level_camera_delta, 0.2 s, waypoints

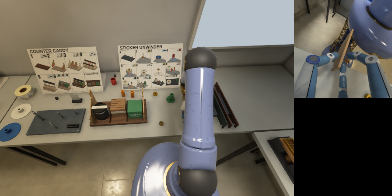R 231 671 306, 5 56 -82, -100 5 -3, 25, tips 0 -21 145, 18 10 144, -17 9 144. Base. Camera 743, 0 80 60, 100 0 0

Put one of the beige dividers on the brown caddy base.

R501510485500500500510t500497501i504502502m494503502 B500500501
